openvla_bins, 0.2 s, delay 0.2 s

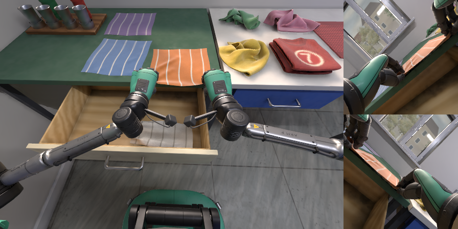R 125 -116 488, 4 -23 97, -16 -96 -22, 0, tips 14 44 124, 22 54 126, 4 52 127, -12 47 122, -27 49 109. L -65 -120 492, 3 -23 97, -19 96 23, 0, tips 16 -45 122, 21 -58 125, 4 -54 125, -12 -52 122, -28 -54 109. Base. Camera 1152, -1 -52 -85

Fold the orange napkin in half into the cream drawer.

128 124 121 121 128 128 0 128 128 128 128 128 128 128 128 128 128 128 128 128 128 128 128 124 122 122 128 128 1 128 128 128 128 128 128 128 128 128 128 128 128 128 129 128 128 128 128
